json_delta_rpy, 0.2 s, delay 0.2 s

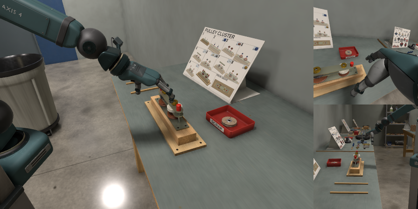R 234 -456 202, 42 -10 -90, -22 -98 1, 96, tips 16 -12 123, 22 105 125, 4 106 126. Base. Camera -323 -593 505, 84 20 -51, 19 -98 -7

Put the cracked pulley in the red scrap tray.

{"arm": {"position": {"x": -8.4, "y": 18.1, "z": -9.3}, "rotation": {"roll": 0.3, "pitch": -0.5, "yaw": -0.5}}}
